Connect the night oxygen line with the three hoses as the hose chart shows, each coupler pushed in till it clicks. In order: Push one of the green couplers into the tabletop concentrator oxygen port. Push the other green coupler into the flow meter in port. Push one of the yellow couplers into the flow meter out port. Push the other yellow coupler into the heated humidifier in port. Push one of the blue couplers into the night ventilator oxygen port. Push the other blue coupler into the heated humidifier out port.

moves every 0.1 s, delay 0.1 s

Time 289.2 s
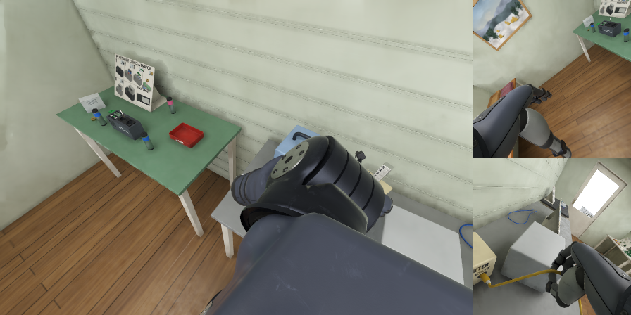C550 R619656321528596498578476442000t517541607i519551608m507545563r489543556l478542551e507619321 L389565235500600500584500446096t515512623i521394624m504394625r487393622l472396602e387563159 E442550

R500493498500499498500
R500493498500499498500 L499500499
R499493499
R500493499499499498500
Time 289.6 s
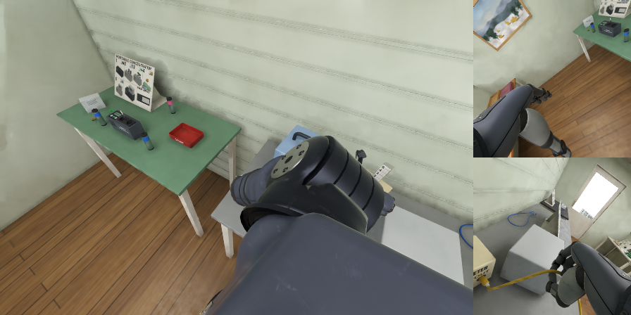C550 R620654321530595498578474444000t517541607i519551608m507545563r489543556l478542551e506619320 L389565235500600500584500446096t515512623i521394624m504394625r487393622l472396602e387563159 E442550

R500493498
R500493498
R500493499500499499500
R500493499499499498500
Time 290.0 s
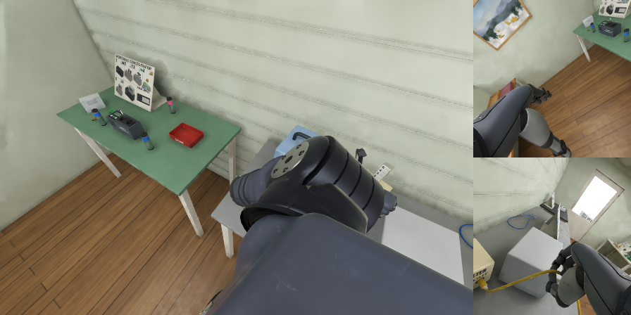C550 R620652321531595497578472445000t517541607i519551608m507545563r489543556l478542551e506619320 L389565235500600500584500446096t515512623i521394624m504394625r487393622l472396602e387563159 E442550

R499493498
R499493499500499499500
R500493499500499498500
R500493499
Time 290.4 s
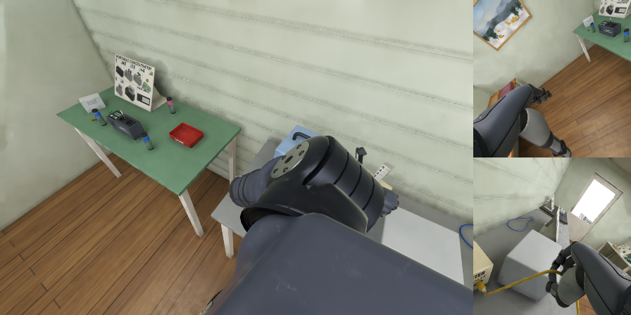C550 R620649320533594496579470446000t517541607i519551608m507545563r489543556l478542551e505619319 L389565235500600500584500446096t515512623i521394624m504394625r487393622l472396602e387563159 E442550

R500493499500499499500
R500493499500499499500
R500493498
R500493498499499498500
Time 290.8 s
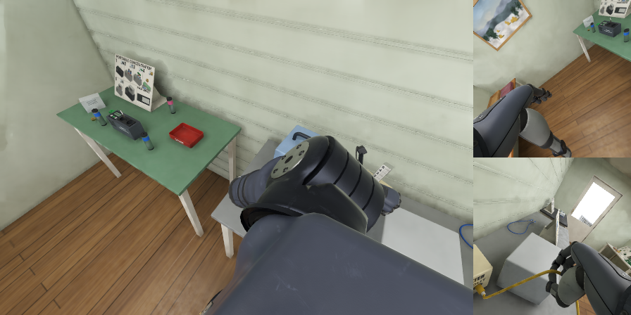C550 R620647320535593496579468447000t517541607i519551608m507545563r489543556l478542551e505620319 L389565235500600500584500446096t515512623i521394624m504394625r487393622l472396602e387563159 E442550

R500493499
R500493499
R500493499500499499500
R500493499500499498500
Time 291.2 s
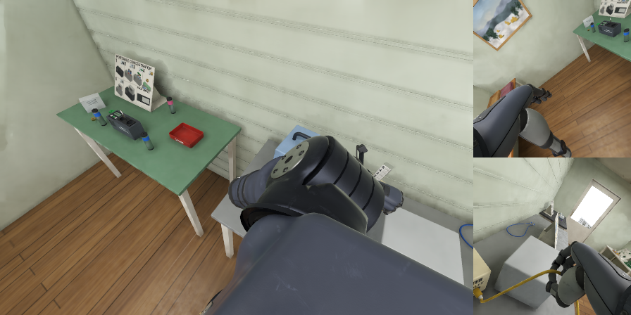C550 R621644320537593496579466448000t517541607i519551608m507545563r489543556l478542551e505620319 L389565235500600500584500446096t515512623i521394624m504394625r487393622l472396602e387563159 E442550

R500492499
R499492499499499499500
R499493499499499499500
R500493499
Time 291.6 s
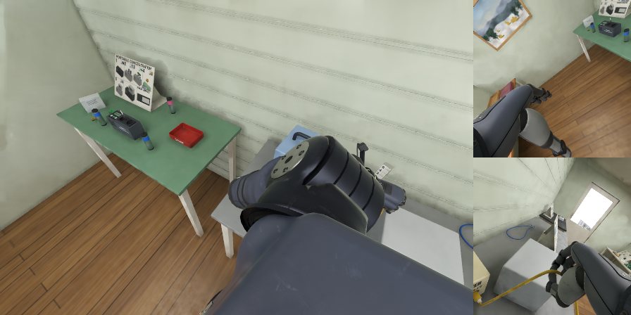C550 R621641320539592495579464450000t517541607i519551608m507545563r489543556l478542551e504620318 L389565235500600500584500446096t515512623i521394624m504394625r487393622l472396602e387563159 E442550

R500493499500499498500
R500493499
R500493499
R500492499500500499500
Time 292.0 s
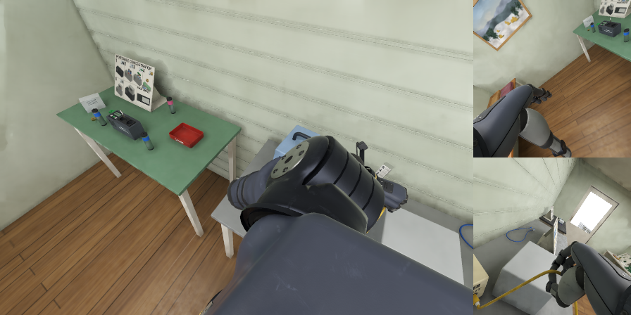C550 R621639320541591495578462451000t517541607i519551608m507545563r489543556l478542551e504620318 L389565235500600500584500446096t515512623i521394624m504394625r487393622l472396602e387563159 E442550

R500492499499499498500
R500493499
R500493499
R500493499500499499500
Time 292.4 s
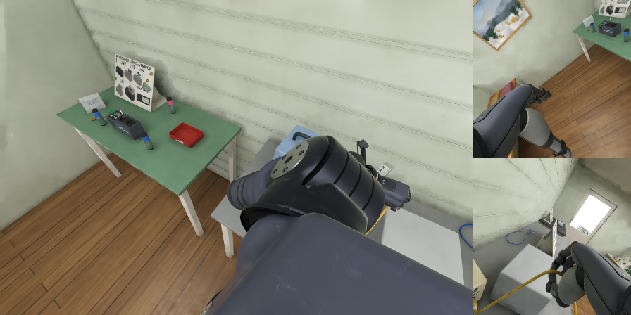C550 R622636319543590494578460452000t517541607i519551608m507545563r489543556l478542551e504620318 L389565235500600500584500446096t515512623i521394624m504394625r487393622l472396602e387563159 E442550

R500493500
R499493500499499499500
R499493499
R499493499500500498500
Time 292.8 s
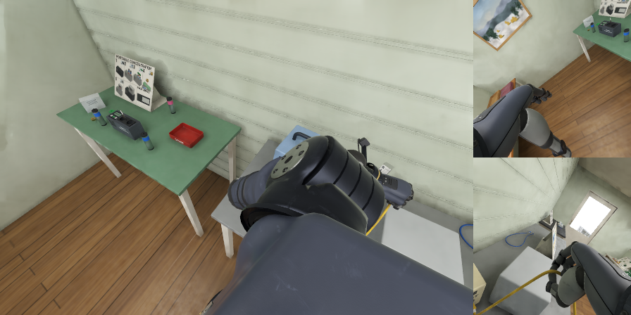C550 R622634320544590494578459453000t517541607i519551608m507545563r489543556l478542551e504620318 L389565235500600500584500446096t515512623i521394624m504394625r487393622l472396602e387563159 E442550

R500493499500500498500
R500493499
R500493500500499499500
R500493500500499499500
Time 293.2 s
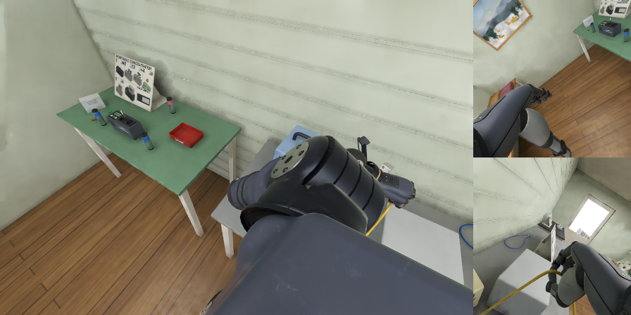C550 R622631319545589493578457454000t517541607i519551608m507545563r489543556l478542551e504620318 L389565235500600500584500446096t515512623i521394624m504394625r487393622l472396602e387563159 E442550

R500494499499499499500
R500493499
R500493500500499499500
R500494500500499498500
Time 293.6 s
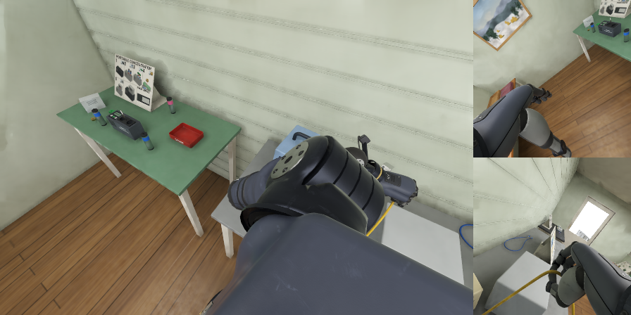C550 R622629319547588493578455455000t517541607i519551608m507545563r489543556l478542551e504620318 L389565235500600500584500446096t515512623i521394624m504394625r487393622l472396602e387563159 E442550

R500494499
R500493499500500499500
R500493499500500499500
R499493499499499499500e499498503
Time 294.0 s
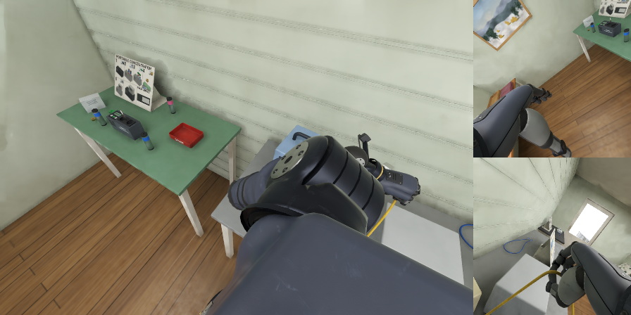C550 R623627319548587493577454456000t517541607i519551608m507545563r489543556l478542551e504620318 L389565235500600500584500446096t515512623i521394624m504394625r487393622l472396602e387563159 E442550

R499492499499499499500
R499492499e498497505
R499493499500499499500
R500493499500499498500
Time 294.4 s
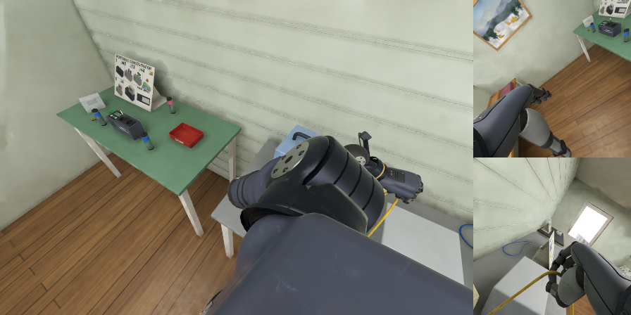C550 R623624319550586492577452458000t517541607i519551608m507545563r489543556l478542551e504619319 L389565235500600500584500446096t515512623i521394624m504394625r487393622l472396602e387563159 E442550

R500493499
R499493499500500499500
R499493499499499499500
R500493500
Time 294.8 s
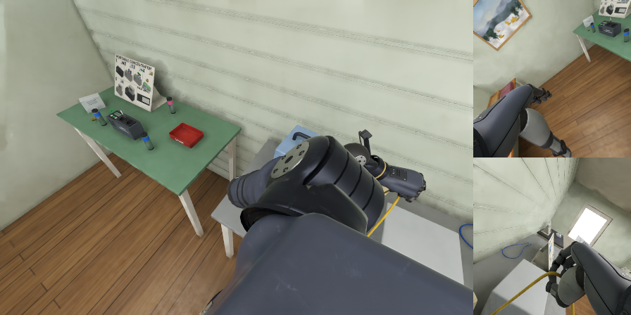C550 R623622319552585492576450458000t517541607i519551608m507545563r489543556l478542551e504619319 L389565235500600500584500446096t515512623i521394624m504394625r487393622l472396602e387563159 E442550

R500493500500499499500
R500493500
R500493500500500499500
R500493500499500499500
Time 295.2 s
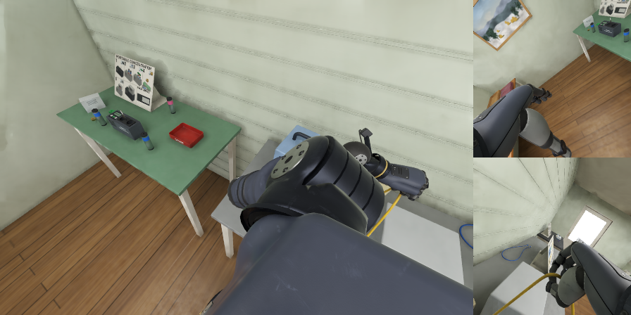C550 R623620319553585492576449460000t517541607i519551608m507545563r489543556l478542551e504619319 L389565235500600500584500446096t515512623i521394624m504394625r487393622l472396602e387563159 E442550

R500493499499499499500
R500493499500499499500
R500493500500499499500
R500493500
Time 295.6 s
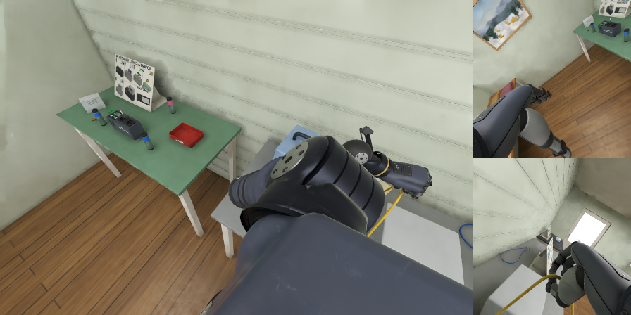C550 R624617319554583492575447461000t517541607i519551608m507545563r489543556l478542551e505620319 L389565235500600500584500446096t515512623i521394624m504394625r487393622l472396602e387563159 E442550

R500494500500500499500
R500494500500499499500
R500493499499499499500
R500493499
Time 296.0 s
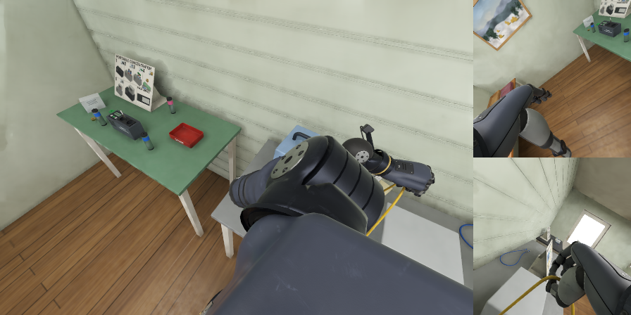C550 R624615320556583492575446462000t517541607i519551608m507545563r489543556l478542551e505620319 L389565235500600500584500446096t515512623i521394624m504394625r487393622l472396602e387563159 E442550

R499493499500500499500
R499493499500499499500
R499495499500499499500
hold
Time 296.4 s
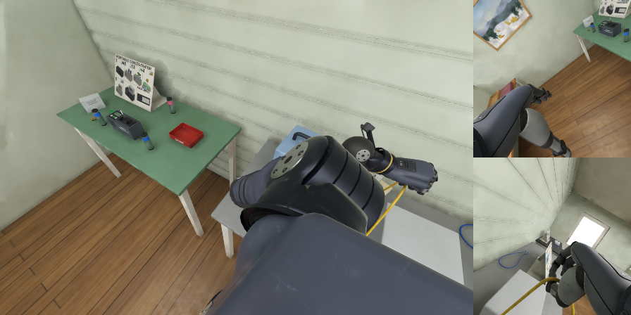C550 R624612319557582491574444463000t517541607i519551608m507545563r489543556l478542551e506620319 L389565235500600500584500446096t515512623i521394624m504394625r487393622l472396602e387563159 E442550

hold
hold
hold
hold
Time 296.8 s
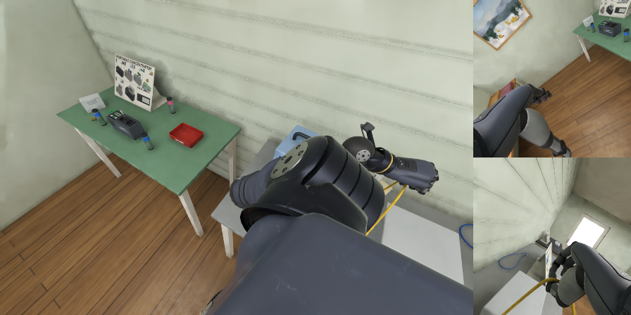C550 R624612319558581491574444464000t517541607i519551608m507545563r489543556l478542551e506620319 L389565235500600500584500446096t515512623i521394624m504394625r487393622l472396602e387563159 E442550

hold
hold
hold
hold
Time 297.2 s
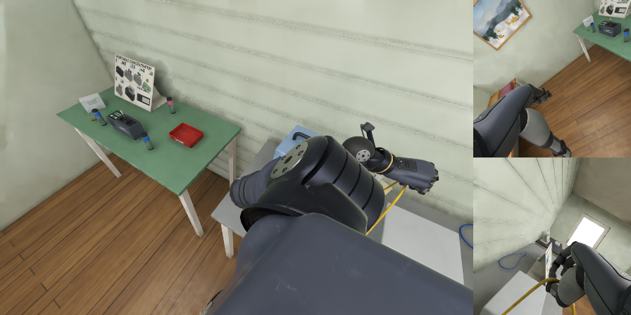C550 R624612319558581491574444464000t517541607i519551608m507545563r489543556l478542551e506620319 L389565235500600500584500446096t515512623i521394624m504394625r487393622l472396602e387563159 E442550

R500499500
hold
hold
hold
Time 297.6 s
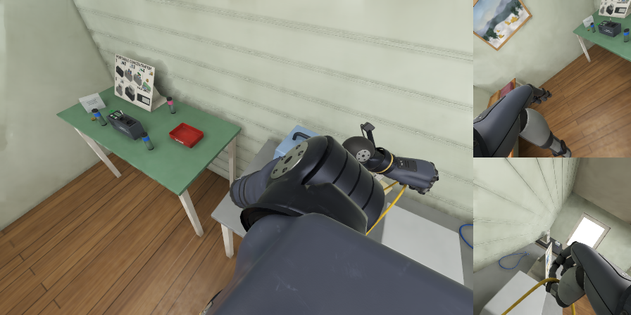C550 R624612319558581491574444464000t517541607i519551608m507545563r489543556l478542551e506620319 L389565235500600500584500446096t515512623i521394624m504394625r487393622l472396602e387563159 E442550

hold
hold
hold
hold
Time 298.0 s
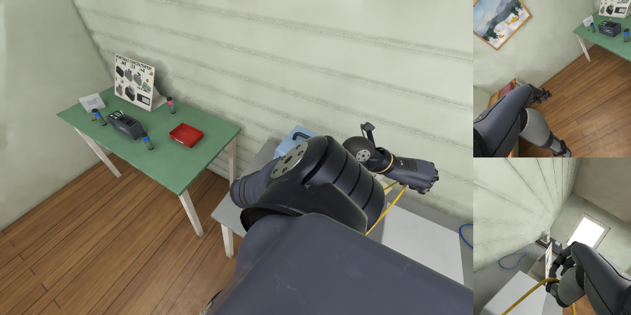C550 R624612319558581491574444464000t517541607i519551608m507545563r489543556l478542551e506620319 L389565235500600500584500446096t515512623i521394624m504394625r487393622l472396602e387563159 E442550

hold
hold
hold
hold
hold
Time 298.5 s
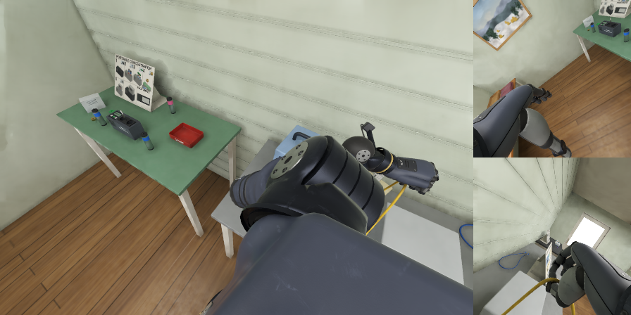C550 R624612319558581491574444464000t517541607i519551608m507545563r489543556l478542551e506620319 L389565235500600500584500446096t515512623i521394624m504394625r487393622l472396602e387563159 E442550

hold
hold
hold
hold
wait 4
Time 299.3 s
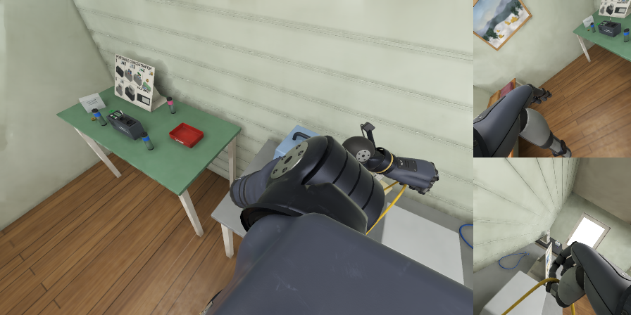C550 R624612319558581491574444464000t517541607i519551608m507545563r489543556l478542551e506620319 L389565235500600500584500446096t515512623i521394624m504394625r487393622l472396602e387563159 E442550

hold
hold
hold
hold
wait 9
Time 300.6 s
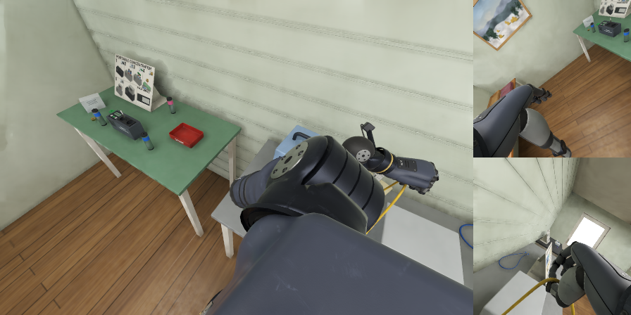C550 R624612319558581491574444464000t517541607i519551608m507545563r489543556l478542551e506620319 L389565235500600500584500446096t515512623i521394624m504394625r487393622l472396602e387563159 E442550

hold
hold
hold
hold
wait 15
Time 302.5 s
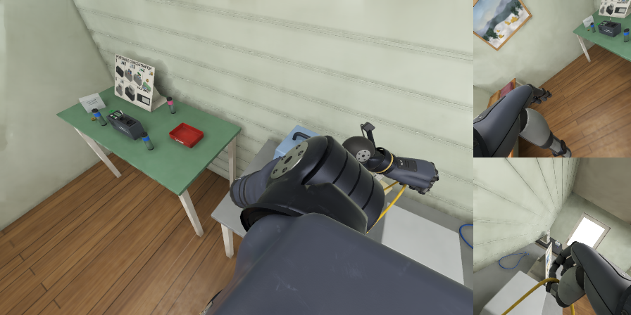C550 R624612319558581491574444464000t517541607i519551608m507545563r489543556l478542551e506620319 L389565235500600500584500446096t515512623i521394624m504394625r487393622l472396602e387563159 E442550

hold
hold
hold
hold
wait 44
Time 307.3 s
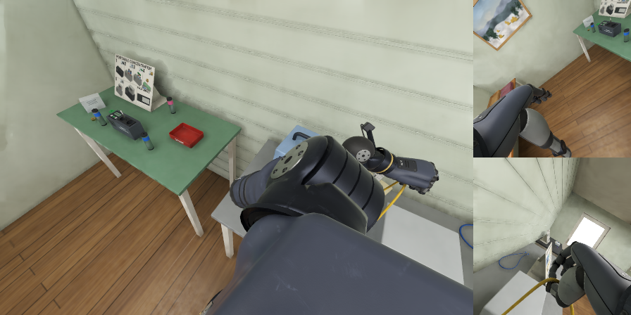C550 R624612319558581491574444464000t517541607i519551608m507545563r489543556l478542551e506620319 L389565235500600500584500446096t515512623i521394624m504394625r487393622l472396602e387563159 E442550

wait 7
R500497500500501501500
R500495500
R500494500501501502500
R500493499501501502500
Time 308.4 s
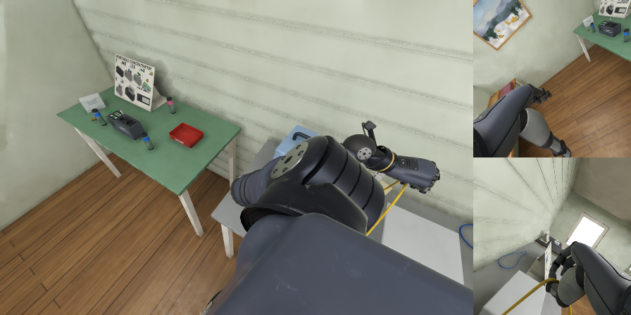C550 R624611319557582491574444463000t517541607i519551608m507545563r489543556l478542551e506619320 L389565235500600500584500446096t515512623i521394624m504394625r487393622l472396602e387563159 E442550

R500492499
R499492500501501501500
R499491500501502502500
R499491499
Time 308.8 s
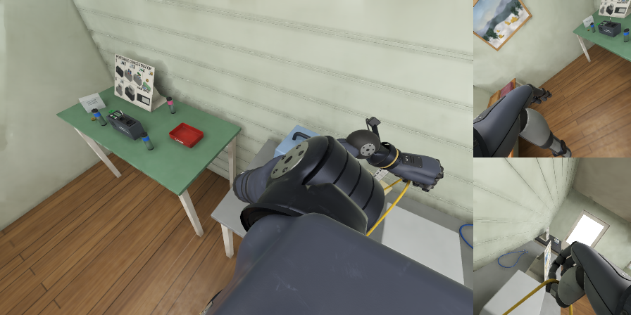C550 R624608320555583490575446461000t517541607i519551608m507545563r489543556l478542551e508618323 L389565235500600500584500446096t515512623i521394624m504394625r487393622l472396602e386563159 E442550

R499501498500499499500
R498503498
hold
hold
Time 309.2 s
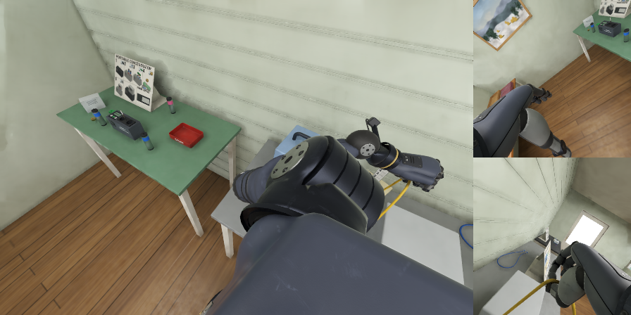C550 R624609319555583490575446461000t517541607i519550608m507545563r489543556l478542551e508618322 L389565235500600500584500446096t515512623i521394624m504394625r487393622l472396602e386563159 E442550

hold
hold
hold
R499499499
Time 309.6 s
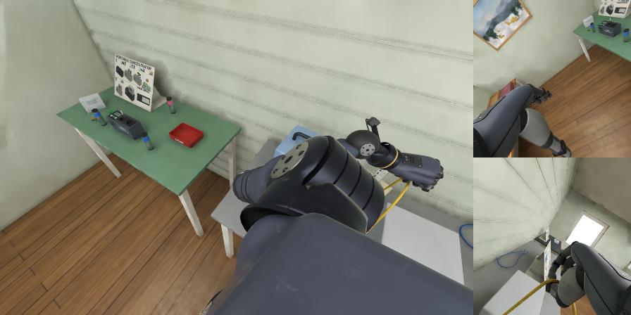C550 R624609319555583490575446461000t517541607i519550608m507545563r489543556l478542551e508618322 L389565235500600500584500446096t515512623i521394624m504394625r487393622l472396602e387563159 E442550

hold
hold
hold
hold
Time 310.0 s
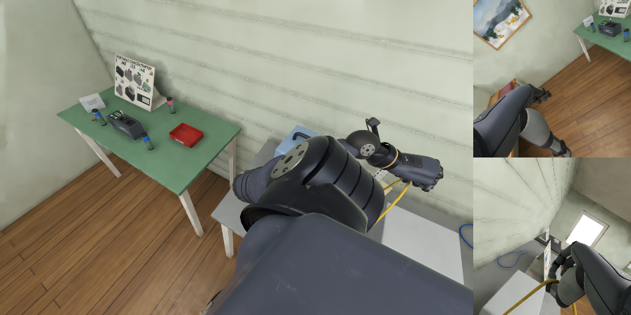C550 R624609319555583490575446461000t517541607i519550608m507545563r489543556l478542551e508618323 L389565235500600500584500446096t515512623i521394624m504394625r487393622l472396602e387563159 E442550

hold
hold
hold
hold
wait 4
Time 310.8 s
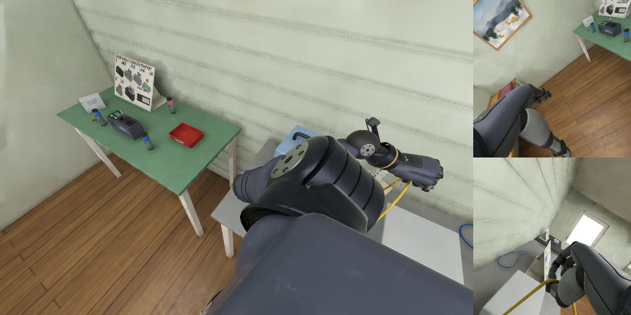C550 R624609319555583490575446461000t517541607i519550608m507545563r489543556l478542551e508618323 L389565235500600500584500446096t515512623i521394624m504394625r487393622l472396602e387563159 E442550

hold
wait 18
R499499499500500501500
R499501498501501503500
R499502496501502504500
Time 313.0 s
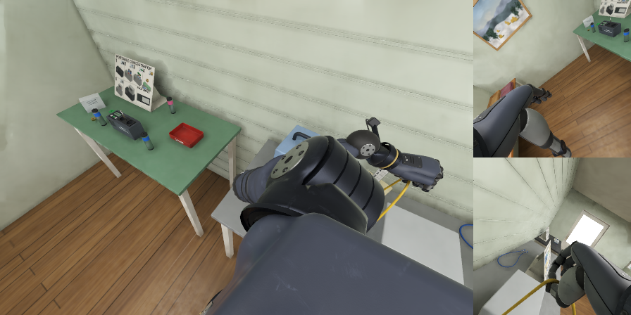C550 R624609319555583490575446461000t517541607i519550608m507545563r489543556l478542551e508618323 L389565235500600500584500446096t515512623i521394624m504394625r487393622l472396602e387563159 E442550

R499503495501503504500
R499503495501503504500
R499502496501502505500
R499502495501502505500
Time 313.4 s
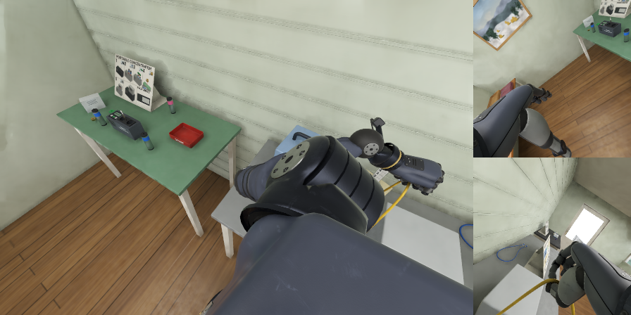C550 R624611317549587489577452457000t517541607i519550608m507545563r489543556l478542551e509617326 L389565235500600500584500446096t515512623i521394624m504394625r487393622l472396602e387563159 E442550

R499502495501503504500
R499502495501503504500
R499502495501502504500
R499501495501502504500
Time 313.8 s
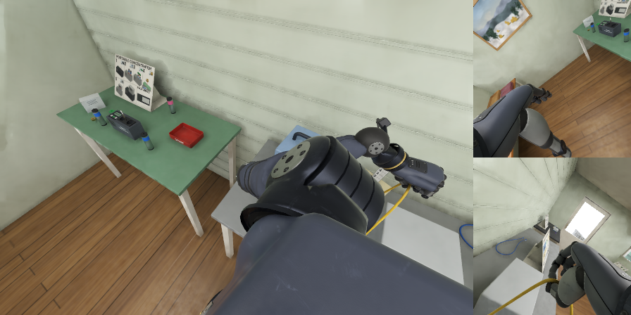C550 R623612315543590489578457454000t517541607i519550608m507545563r489543556l478542551e511615329 L389565235500600500584500446096t515512623i521394624m504394625r487393622l472396602e387563159 E442550

R498501495501502504500
R498501495501502504500
R498501495501502504500
R499501495501501504500
